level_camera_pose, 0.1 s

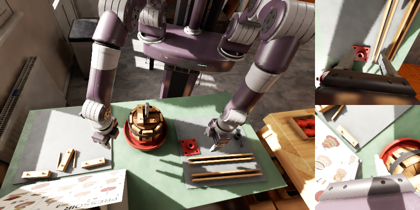R -143 602 260, 1 100 1, 30 -2 95, 42. L 296 629 287, 0 100 0, 12 0 -99, 70. Base. Camera 760, 7 80 60, 100 -9 0
R464651315501600501530498595042 L574657322500600500512500401070 B500500500

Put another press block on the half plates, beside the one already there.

R458658311500600500506500600041
